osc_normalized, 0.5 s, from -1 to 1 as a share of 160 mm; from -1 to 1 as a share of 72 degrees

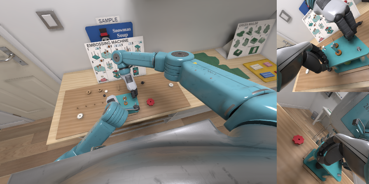R 413 -58 132, -5 -1 -100, -99 -13 5, 18, tips 15 30 124, 23 62 125, 6 64 124. L 343 54 132, 5 2 -100, -95 -30 -5, 17, tips 15 -31 124, 23 -64 125, 6 -63 124. Base. Camera 112 -17 624, 52 -13 -85, -24 -97 0

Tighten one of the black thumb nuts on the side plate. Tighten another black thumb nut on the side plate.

[0.003, -0.003, -0.006, -0.001, -0.001, -0.817, 0.96, 0.004, 0.036, -0.016, -0.004, -0.024, -0.007, -0.005, -0.024, -0.008, -0.002, -0.001, -0.004, 0.003, 0.001, -0.818, 0.95, -0.004, 0.030, 0.017, 0.003, -0.006, 0.004, 0.004, -0.014, 0.011, 0.000, 0.000, 0.000]
